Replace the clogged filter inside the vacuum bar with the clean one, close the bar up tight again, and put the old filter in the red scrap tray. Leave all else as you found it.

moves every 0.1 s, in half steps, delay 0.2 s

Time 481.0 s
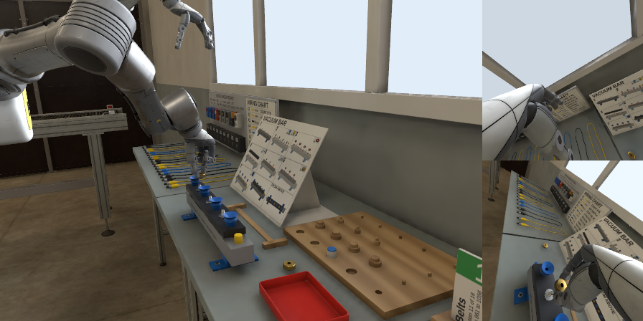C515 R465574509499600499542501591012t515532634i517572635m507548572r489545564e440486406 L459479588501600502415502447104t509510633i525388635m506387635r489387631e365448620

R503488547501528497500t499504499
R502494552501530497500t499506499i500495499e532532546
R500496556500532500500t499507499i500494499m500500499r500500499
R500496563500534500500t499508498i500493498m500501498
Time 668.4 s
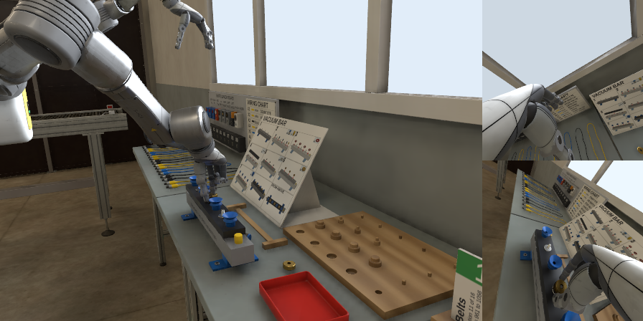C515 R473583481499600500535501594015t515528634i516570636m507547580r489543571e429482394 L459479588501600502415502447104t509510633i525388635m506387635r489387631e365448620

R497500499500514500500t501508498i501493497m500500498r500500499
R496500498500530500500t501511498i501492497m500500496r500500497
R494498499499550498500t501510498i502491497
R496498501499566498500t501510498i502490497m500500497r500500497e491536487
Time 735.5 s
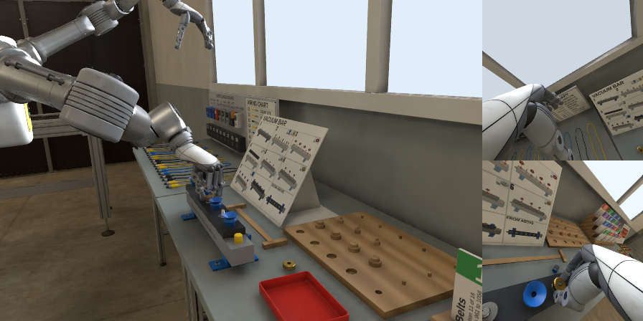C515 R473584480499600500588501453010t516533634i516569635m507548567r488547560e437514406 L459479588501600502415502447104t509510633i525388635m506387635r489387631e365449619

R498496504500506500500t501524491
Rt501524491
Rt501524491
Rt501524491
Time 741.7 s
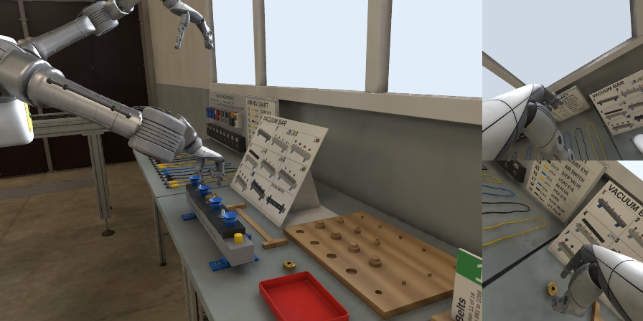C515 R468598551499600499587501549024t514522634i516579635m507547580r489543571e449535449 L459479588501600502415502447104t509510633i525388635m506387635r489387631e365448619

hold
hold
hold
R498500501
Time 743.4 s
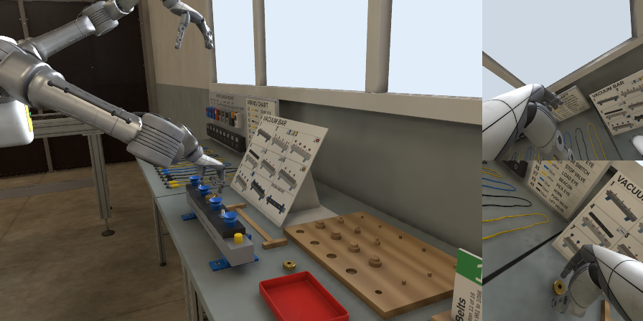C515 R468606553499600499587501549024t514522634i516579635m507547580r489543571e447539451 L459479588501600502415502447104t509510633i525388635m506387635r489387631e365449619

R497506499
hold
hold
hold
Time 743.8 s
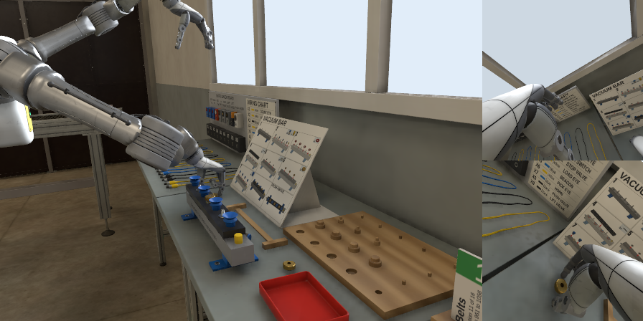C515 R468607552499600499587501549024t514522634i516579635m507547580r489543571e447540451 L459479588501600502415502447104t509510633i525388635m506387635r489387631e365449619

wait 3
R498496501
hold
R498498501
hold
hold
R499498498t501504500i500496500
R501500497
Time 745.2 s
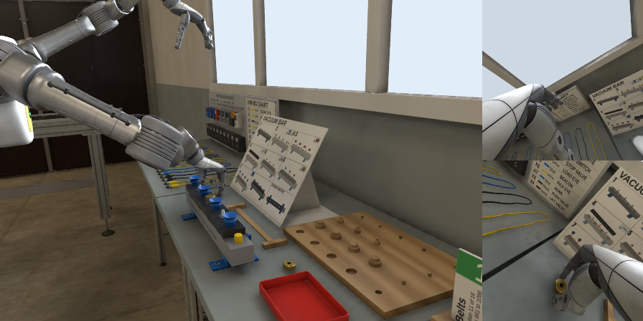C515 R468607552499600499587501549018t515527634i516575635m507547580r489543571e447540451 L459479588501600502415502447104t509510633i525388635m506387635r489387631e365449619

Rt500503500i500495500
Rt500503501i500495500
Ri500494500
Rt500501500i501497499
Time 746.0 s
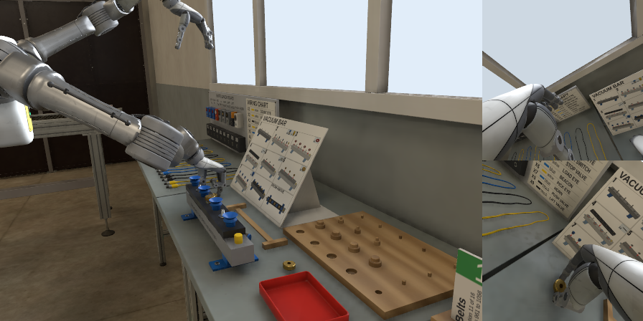C515 R469607552499600499587501549012t515530634i517570635m507547578r489543570e447540451 L459479588501600502415502447104t509510633i525388635m506387635r489387631e365449619

Rt501511497m500500497r500500497
Rt501511498m500500497r500500497
Rt501511498m500500497r500500497
Rt501511498m500500497r500501497
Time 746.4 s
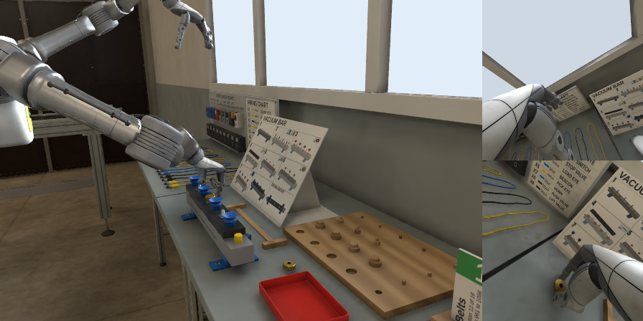C515 R469607552499600499587501549011t515531634i517569636m507547574r489544566e447540451 L459479588501600502415502447104t509510633i525388635m506387635r489387631e365449619

Rt501511497i501488497m500500497r500501497
hold
R498498501t501511497m500500497r500501498e504508502 Le503512493
R498494501
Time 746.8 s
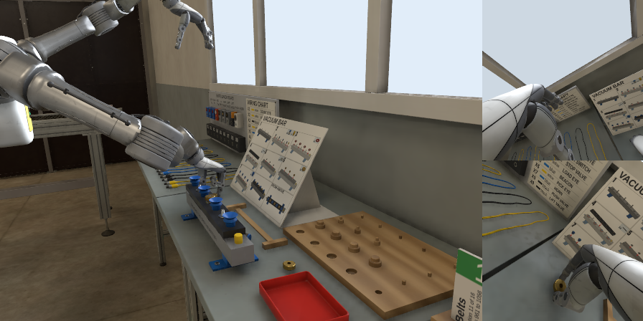C515 R468607552499600499587501549011t515531634i517569636m507547570r489544563e447540451 L459479588501600502415502447104t509510633i525388635m506387635r489387631e365449619

R497488499
R497476499t501512497m500501499r500501499
R497464499
R498450501500496500500
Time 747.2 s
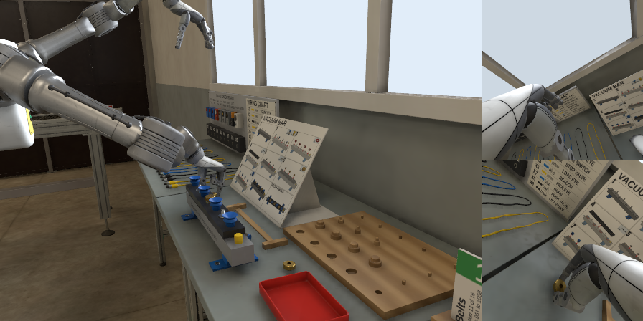C515 R468605552499600499587501549012t515531634i516569636m507548568r489546561e448540450 L460479588501600502415502447104t509510633i525388635m506387635r489387631e365450618

R498442501499492498500
R498432501499488498500e518454495
R498426501500484500500
R496422491500478500500
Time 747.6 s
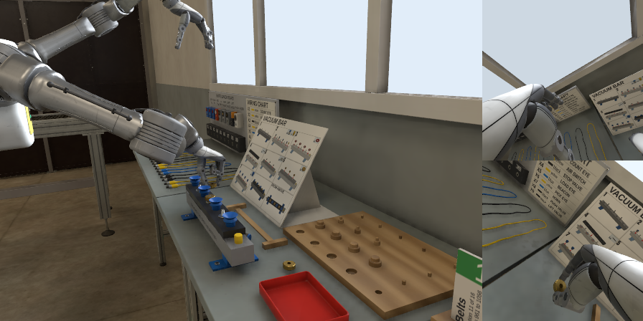C515 R468594552500600499585501553012t515531634i516569636m507548568r489546561e451534449 L459479588501600502415502447104t509510633i525388635m506387635r489387631e365450619

R492424471500474500500
R489432449500472500500
R489442432501470502500
R487454421499468503500e487428411
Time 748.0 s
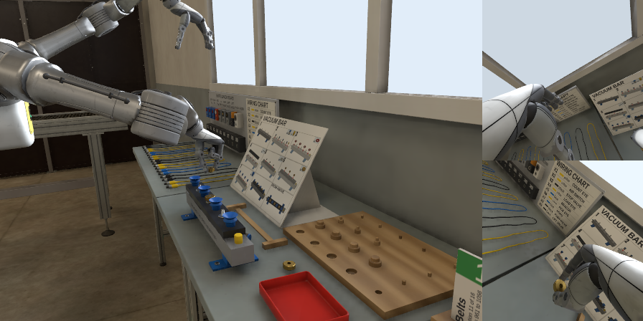C515 R468579547500600499574500567012t515531634i516569636m507548568r489546561e453522440 L459479588501600502415502447104t509510633i525388635m506387635r489387631e365449619

R485462415498468501500
R487476411498468501500
R490490412501470502500
R491498414501472502500
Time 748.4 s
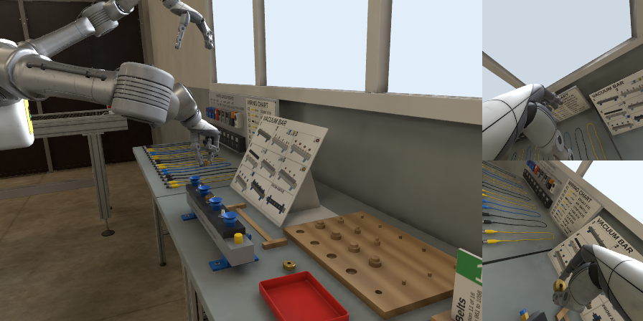C515 R465572530501600499557500582012t515531634i516569636m507548568r489546561e448508421 L459479588501600502415502447104t509510633i525388635m506387635r489387631e365450619

R491500416498474501500
R491504426498478501500
R493508437499482503500
R493518454499488503500
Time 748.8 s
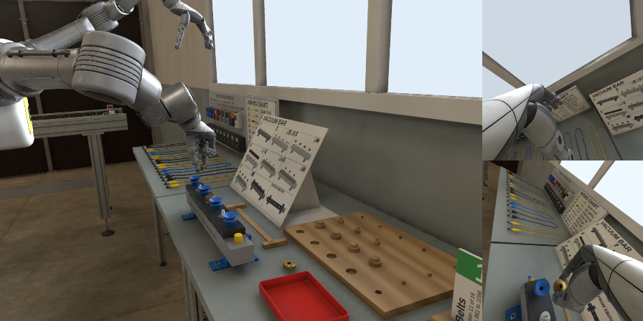C515 R464572514501600499541500591012t515531634i516569636m507548568r489546561e440497406 L459479588501600502415502447104t509510633i525388635m506387635r489387631e365450619

R495528472500492500500
R495528486
R498522494
hold
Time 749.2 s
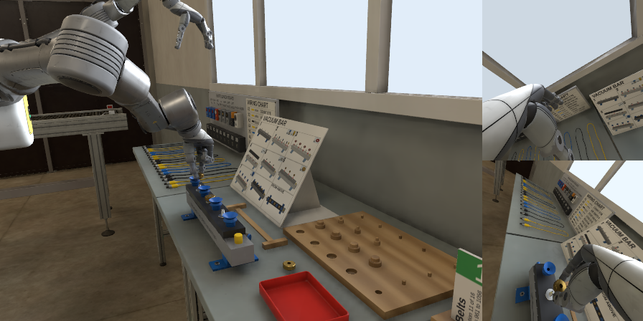C515 R463577507500600499535500594012t515531634i516569636m507548568r489546561e436495402 L459479588501600502415502447104t509510633i525388635m506387635r489387631e365450619

hold
R496498501
hold
hold
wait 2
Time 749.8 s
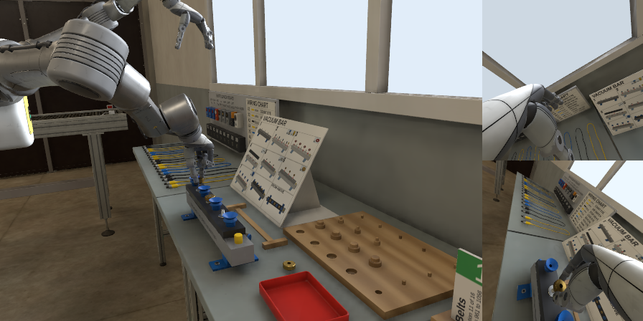C515 R464579506500600499535501594012t515531634i516569636m507548568r489546561e436496402 L459479588501600502415502447104t509510633i525388635m506387635r489387631e365450619

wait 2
R496500501
hold
R496502501
R498502501
R498504501
R497504499
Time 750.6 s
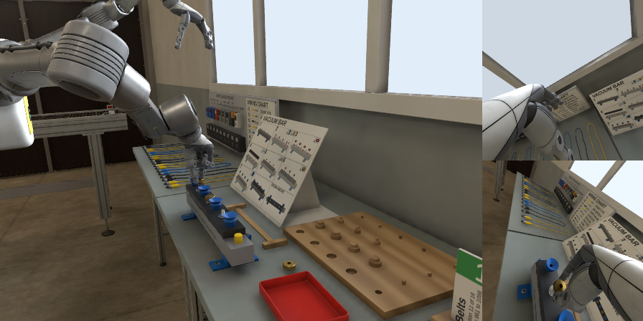C515 R463579506500600499535501594012t515531634i516569636m507548568r489546561e437497402 L459479588501600502415502447104t509510633i525388635m506387635r489387631e365450619

R497504499
R498504501
R498504501
R498504501
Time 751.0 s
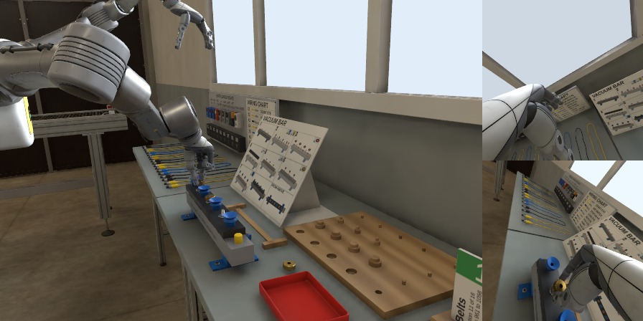C515 R464581506500600499535501594012t515531634i516569636m507548568r489546561e437498402 L459479588501600502415502447104t509510633i525388635m506387635r489387631e365450619

R498504501
R496504501
R496502501
R497500502
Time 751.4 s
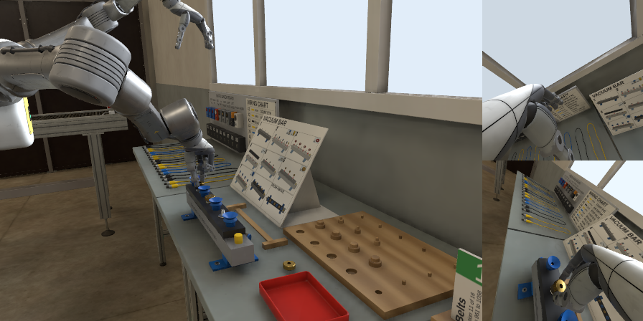C515 R464582506500600499535501594012t515530634i516569636m507548568r489546561e437499402 L459479588501600502415502447104t509510633i525388635m506387635r489387631e365450619

R497502502
hold
R497496499
hold
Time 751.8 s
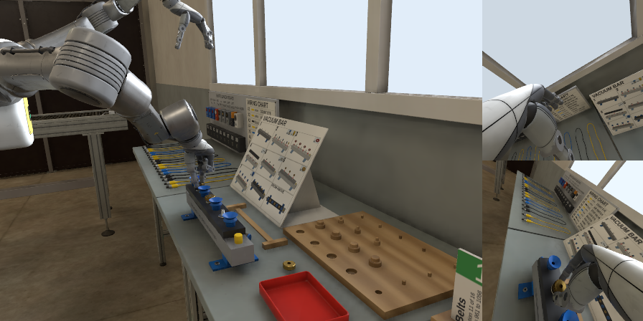C515 R464582506500600499535500594012t515530634i516568636m507548568r489546561e437499402 L459479588501600502415502447104t509510633i525388635m506387635r489387631e365450619

hold
hold
hold
hold
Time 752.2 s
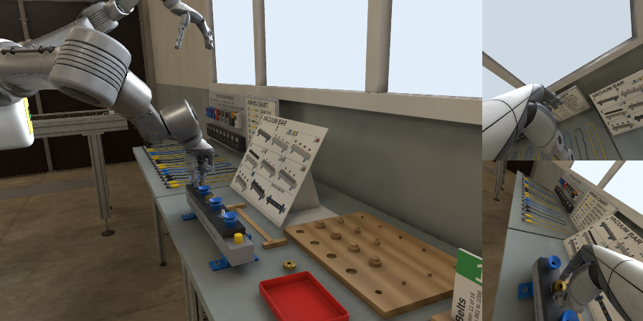C515 R464582506500600499535501594012t515530634i516569636m507548568r489546561e437499402 L459479588501600502415502447104t509510633i525388635m506387635r489387631e365450619

R497500502500506500500
R497500502500514500500
R497500499500526500500
R497500499500538500500
R497500502499548498500
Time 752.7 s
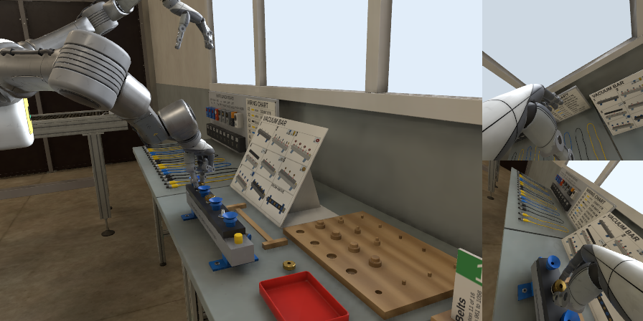C515 R464582506500600499544501590012t515530634i516569636m507548568r489546561e436501401 L459479588501600502415502447104t509510633i525388635m506387635r489387631e365450619

R497500502499556498500
R497500502499564498500
R497500502500568500500
R497500502500572500500
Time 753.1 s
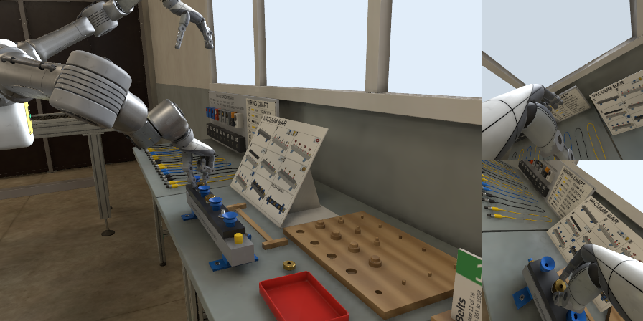C515 R464582507500600499574501567012t515530634i516568636m507548568r489546561e436510403 L459479588501600502415502447104t509510633i525388635m506387635r489387631e365450619

R497500502499576498500
R497500502497576499500
R497500502497574499500
R497500502497572499500
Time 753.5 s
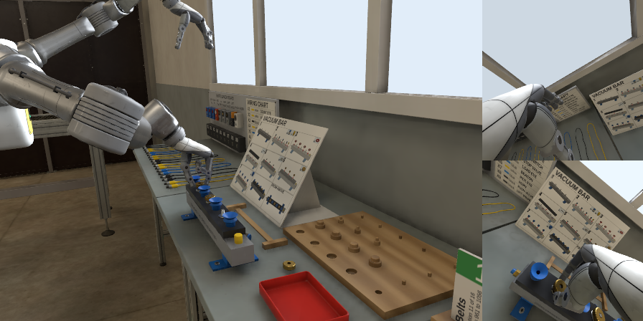C515 R464582506499600500598501521012t515530634i516569636m507548568r489546561e439523411 L459479588501600502415502447104t509510633i525388635m506387635r489387631e365450619

R497498502497568499500
R495500503497562499500
R495500503497554499500
R497500502497544499500
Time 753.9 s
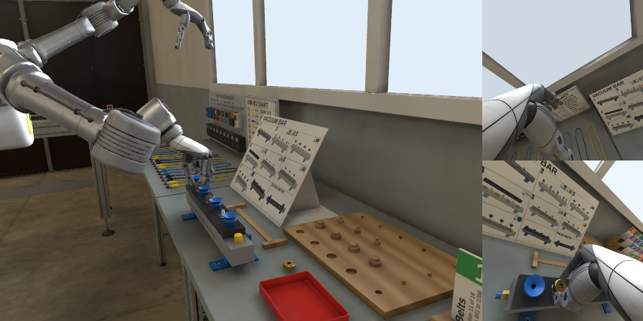C515 R464582507499600501596501474012t515530634i516569636m507548568r489546561e442535424 L459479588501600502415502447104t509510633i525388635m506387635r489387631e365450619

R497498499497534499500
R499498498497522499500
hold
hold
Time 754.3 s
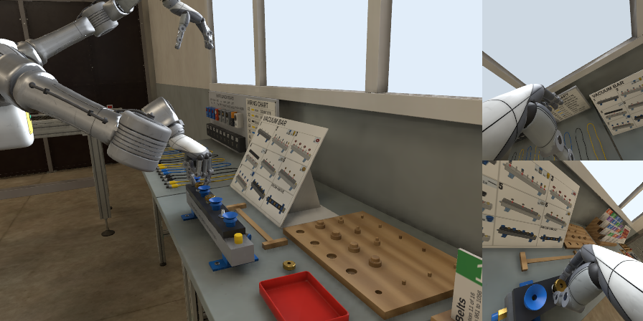C515 R464582506500600500587500451012t515531634i516569636m507548568r489546561e446532431 L459479588501600502415502447104t509510633i525388635m506387635r489387631e365450619

hold
R497498499500502500500t501509498i501492498e508482504
Rt500503499i500497499
Rt500499500i500501500
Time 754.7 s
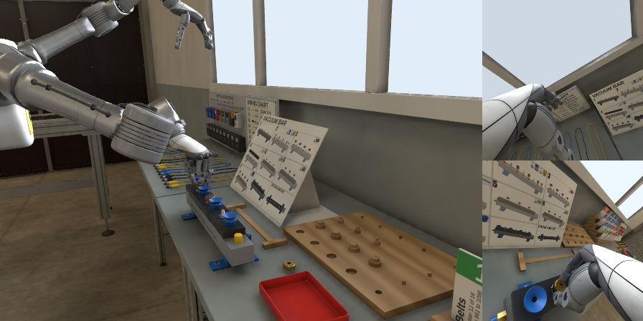C515 R464582506499600500586500449012t515530634i516569636m507548568r489546561e447530431 L459479588501600502415502447104t509510633i525388635m506387635r489387631e365449619

hold
Ri500501500
Rt500499500i500501500
Rt500497500i500503500
Rt499494500i500507500m500499503r500499503
Rt499495500i500506500m500499506r500499506
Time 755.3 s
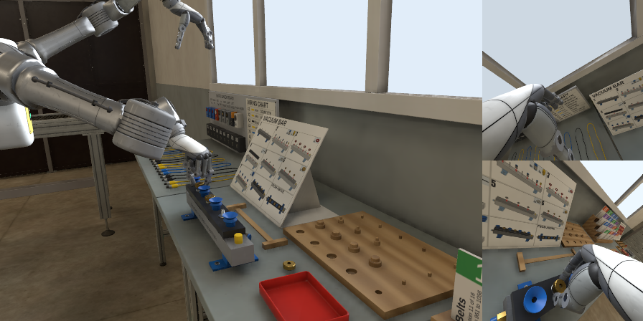C515 R464582506499600500586500449016t515528634i516571636m507548568r489546561e447529431 L459479588501600502415502447104t509510633i525388635m506387635r489387631e365449619

Rt500498500m499500507r500499506
R498498501500496500500t500501500m499500507r500499506
R498498501500484500500m499500506r500499505e506476491
R498498501500470500500i500499500m500499504e508454480
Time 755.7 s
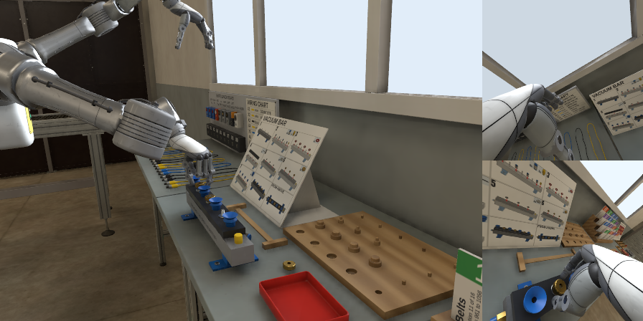C515 R464583506499600500586500450023t514524634i516577636m507548575r489545567e447529431 L459479588501600502415502447104t509510633i525388635m506387635r489387631e365449619

R497496499500454500500m500500502r500499502
R496496501500438500500m500500502
R494498499503424501500
R497498499503414501500
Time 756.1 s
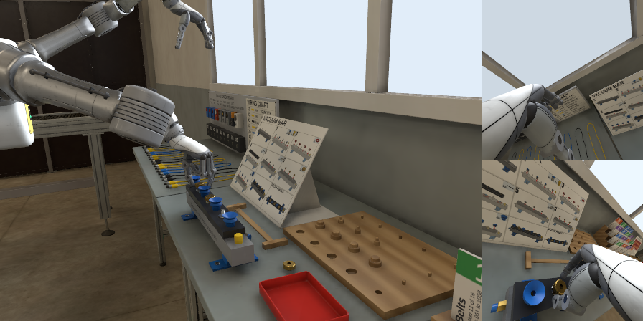C515 R464583506499600499598500478021t514525634i516577636m507547579r489543571e447520424 L459479588501600502415502447104t509510633i525388635m506387635r489387631e365449619

R497498499503406501500
R497498499503402501500
R497496499503404501500
R497496499503408501500
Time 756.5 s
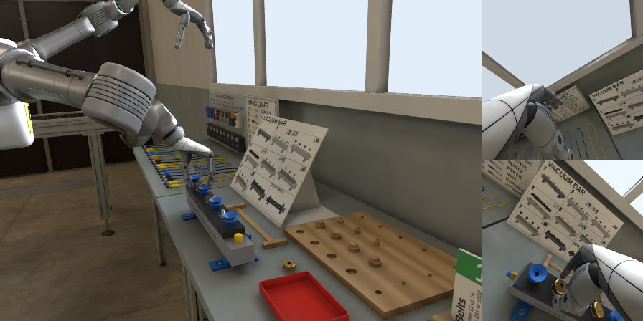C515 R464583506499600498591501541021t514525634i516577636m507547580r489543571e441509409 L459479588501600502415502447104t509510633i525388635m506387635r489387631e365449619

R497496499503416501500
R498496501503426501500
R498498504503442501500
R498498504503458501500
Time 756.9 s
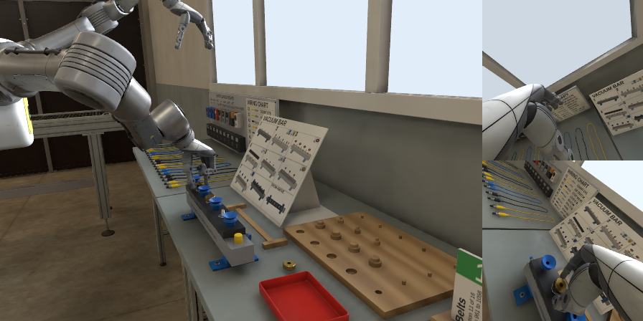C515 R464583506501600498553501585021t514525634i516577636m507547580r489543571e438498403 L459479588501600502415502447104t509510633i525388635m506387635r489387631e365449619

R497498502501478502500
R498498501501492502500
hold
R496498501
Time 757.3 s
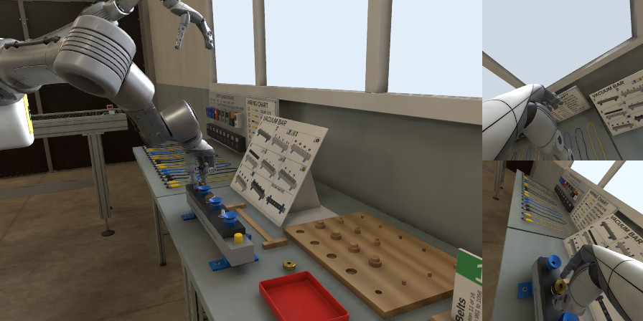C515 R464583507500600499535501594021t514525634i516577636m507547580r489543571e439494404 L459479588501600502415502447104t509510633i525388635m506387635r489387631e365449619

hold
hold
hold
R496498501
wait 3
Rt501504500i500495500
Rt501505500i500494500
Rt501505500i500494500
